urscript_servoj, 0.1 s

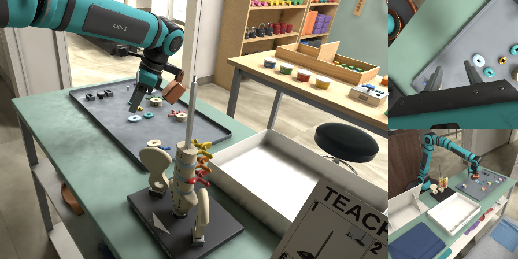R joints -17 16 91 15 89 44, 697 261 867, -34 17 -92, 48 88 -2, 52. Camera 337 -446 1268, 56 65 -52, 79 -60 10
servoj([-0.3047, 0.2792, 1.5968, 0.2640, 1.5536, 0.7647])
rq_move(134)

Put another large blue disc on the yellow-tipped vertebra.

servoj([-0.3859, 0.3955, 1.4895, 0.1778, 1.6072, 0.4781])
